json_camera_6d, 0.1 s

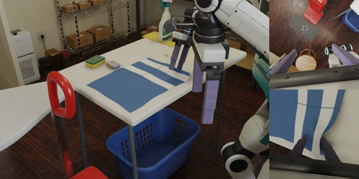R 198 -105 1413, -27 93 25, 68 0 73, 54. L 167 30 725, 3 86 52, 2 -52 86, 128. Camera 687, -3 -86 -51
{"right": {"position": [0.198, -0.105, 1.413], "rotation": [-0.680, -0.364, 0.637, 0.682, 0.003, 0.731], "gripper": 0.054}, "left": {"position": [0.167, 0.030, 0.725], "rotation": [-0.999, 0.018, 0.032, 0.018, -0.517, 0.856], "gripper": 0.128}}

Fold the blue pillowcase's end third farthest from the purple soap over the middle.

{"right": {"position": [0.195, -0.094, 1.415], "rotation": [-0.680, -0.365, 0.636, 0.670, 0.043, 0.741], "gripper": 0.054}, "left": {"position": [0.167, 0.031, 0.725], "rotation": [-0.999, 0.018, 0.032, 0.019, -0.516, 0.856], "gripper": 0.128}}
